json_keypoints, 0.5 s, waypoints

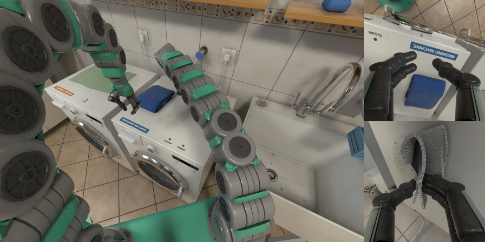R 684 -272 35, -40 -51 -76, 59 49 -64, 3, tips 0 -18 146, 12 1 145, -12 2 146. L 550 100 175, 0 0 -100, 50 87 0, 26, tips 0 22 145, 12 -21 147, -12 -21 146. Camera 26 -19 639, 64 -16 -75, -24 -97 0
{"right": {"points": [731.8, -211.0, 126.5, 677.0, -277.7, 42.5, 690.3, -266.7, 28.0], "thumb": [0.0, -18.0, 146.2], "index": [11.5, 1.2, 145.4], "middle": [-11.5, 2.1, 145.6]}, "left": {"points": [549.8, 99.8, 295.0, 561.3, 120.0, 175.0, 538.5, 80.1, 174.9], "thumb": [0.0, 22.2, 145.3], "index": [11.5, -20.9, 147.1], "middle": [-11.5, -20.7, 146.2]}}

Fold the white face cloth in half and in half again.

{"right": {"points": [732.1, -211.3, 126.6, 671.3, -282.3, 48.6, 696.0, -262.0, 21.9], "thumb": [0.0, -22.4, 145.0], "index": [11.5, 20.5, 146.3], "middle": [-11.5, 20.4, 146.5]}, "left": {"points": [549.8, 100.0, 294.9, 561.3, 120.2, 174.9, 538.5, 80.4, 174.8], "thumb": [0.0, 21.8, 145.5], "index": [11.5, -21.0, 146.6], "middle": [-11.5, -21.0, 146.2]}}
